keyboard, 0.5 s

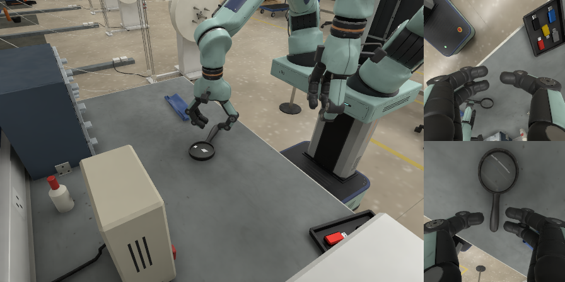R 3 484 699, 0 100 -1, -94 0 35, 38, tips 0 -31 159, 15 29 160, -15 29 160. L 261 320 525, 0 100 0, -11 0 -99, 20, tips 0 22 159, 15 -21 161, -15 -21 160. Camera 532, 0 61 79, 100 -1 0

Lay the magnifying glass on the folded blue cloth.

R> f7 e1 x1 L> x1
